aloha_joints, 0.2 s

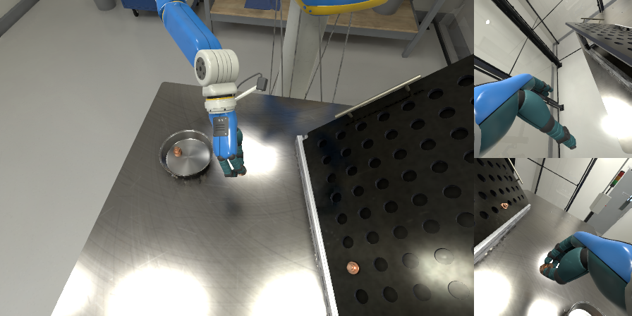R joints -7 71 2 108 -128 51 -127, 530 -472 116, 19 23 -96, 89 -45 7, 7, tips 15 36 124, 25 56 125, 7 58 125. L joints 68 71 -36 115 71 -93 54, 558 213 370, 0 0 -100, -100 0 0, 96, tips 15 12 123, 21 -106 124, 4 -106 125. Torso joints 681. Base. Camera 811 -548 640, -50 13 -86, 26 96 -1
[1.193, 1.235, -0.632, 2.011, 1.247, -1.621, 0.950, 1.00, 0.015, 0.012, 0.123, 0.021, -0.106, 0.124, 0.004, -0.106, 0.125, -0.124, 1.246, 0.038, 1.878, -2.238, 0.889, -2.220, 0.07, 0.015, 0.036, 0.124, 0.025, 0.056, 0.125, 0.007, 0.058, 0.125, 0.681, 0.000, 0.000, 0.000]

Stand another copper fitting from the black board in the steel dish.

[1.195, 1.235, -0.632, 2.009, 1.248, -1.623, 0.949, 1.00, 0.015, 0.012, 0.123, 0.021, -0.106, 0.124, 0.004, -0.106, 0.125, -0.337, 1.299, 0.172, 1.935, -2.279, 0.863, -2.253, 0.00, 0.017, 0.054, 0.118, 0.022, 0.047, 0.122, 0.006, 0.050, 0.121, 0.679, 0.000, 0.000, 0.000]
